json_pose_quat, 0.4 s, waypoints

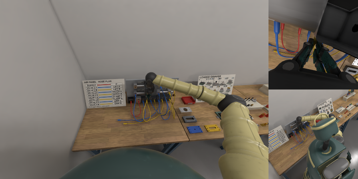R 713 -59 187, 10 2 -99, 17 -99 0, 12. Head 6 43. Camera 131 7 810, 73 7 -68, 10 -100 0
{"arm": {"position": [0.713, -0.059, 0.187], "rotation": [0.006, -0.995, -0.086, -0.052], "gripper": 0.012}, "head": [0.099, 0.751]}

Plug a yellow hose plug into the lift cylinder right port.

{"arm": {"position": [0.710, -0.060, 0.186], "rotation": [0.007, -0.995, -0.085, -0.057], "gripper": 0.000}, "head": [0.096, 0.749]}
